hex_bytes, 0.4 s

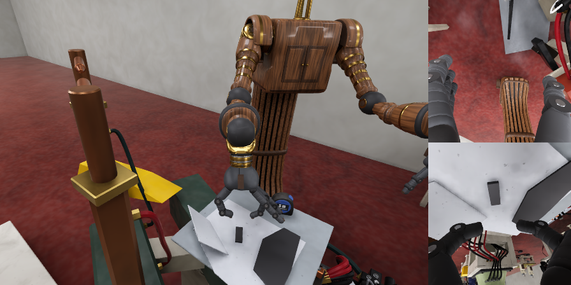R 92 478 460, 6 93 -35, 99 -10 -11, 44, tips 0 -32 128, 23 102 129, 0 30 130, -23 101 131. L 737 488 623, 0 100 0, -99 0 -14, 126, tips 0 76 145, 23 -74 147, 0 -74 147, -23 -74 147. Camera 553, 2 48 88, 100 -4 0

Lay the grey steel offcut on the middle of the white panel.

done
